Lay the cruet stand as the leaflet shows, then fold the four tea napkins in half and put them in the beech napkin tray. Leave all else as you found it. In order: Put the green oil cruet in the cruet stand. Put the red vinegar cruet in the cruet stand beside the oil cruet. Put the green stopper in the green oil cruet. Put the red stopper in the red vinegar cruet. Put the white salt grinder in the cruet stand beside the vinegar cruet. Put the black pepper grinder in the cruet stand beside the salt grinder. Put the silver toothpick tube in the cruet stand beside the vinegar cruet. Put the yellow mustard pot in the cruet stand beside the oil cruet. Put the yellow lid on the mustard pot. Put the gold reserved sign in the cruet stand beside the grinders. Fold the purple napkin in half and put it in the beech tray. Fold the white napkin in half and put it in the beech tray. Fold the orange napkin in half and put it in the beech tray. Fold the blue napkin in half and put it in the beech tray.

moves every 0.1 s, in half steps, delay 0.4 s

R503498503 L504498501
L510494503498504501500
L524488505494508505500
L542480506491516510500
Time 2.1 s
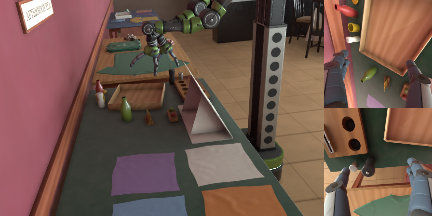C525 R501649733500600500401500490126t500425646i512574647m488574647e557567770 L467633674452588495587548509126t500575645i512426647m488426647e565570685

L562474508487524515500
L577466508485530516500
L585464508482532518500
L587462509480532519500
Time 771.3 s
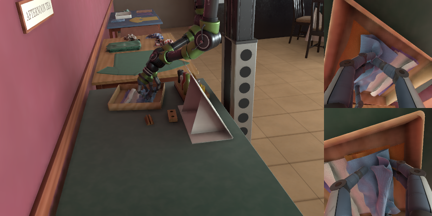C525 R474677702499600499596501474047t500468646i512531647m488531647e563581725 L465671660487599509407491465000t500497642i512486646m488484644e551583614

R507492498505498524500t500504500i500496500m500496500
R512488495507490531500t500507499i500494499m500494499
R515488492507482533500t500515496i500488497m500488497
R515492490507476527500t500505500i500495500m500495500
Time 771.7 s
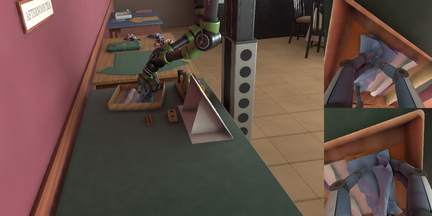C525 R474677702498600500596502472049t500467646i512532647m488533647e563581725 L465671660487599509407491465000t500497642i512486646m488484644e551583614

R515496490504476520500t500504500i500496500m500496500
R514500494501488511500t500499502m500500501
R513504498499502502500t500501500m500499500
R506508500498508487500t500508498i500493499m500493499
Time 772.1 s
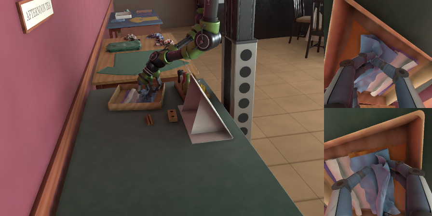C525 R475675701481598504596519479029t500478644i512523645m488524645e568580730 L465671660487599509407491465000t500497642i512486646m488484644e551583614

R502510501495508474500t500501500i500499500m500499500
R498512501495504467500t500507498i500494499m500494499
R498512501493502467500t500497502i500501501m500501501
R496510499494500471500
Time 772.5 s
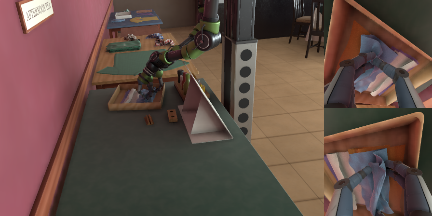C525 R477676700477597503596523483028t500477645i512522646m488523646e570579732 L465671660487599509407491465000t500497642i512486646m488484644e551583614

R498506499494500477500
hold
Rt500499500i500501500
hold
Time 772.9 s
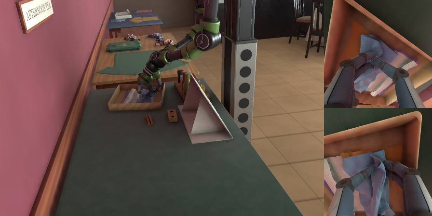C525 R477678701494600501598506480021t500481645i512519646m488520646e566580728 L465671660487599509407491465000t500497642i512486646m488484644e551583614

hold
hold
R500502500501500498500
R500504500
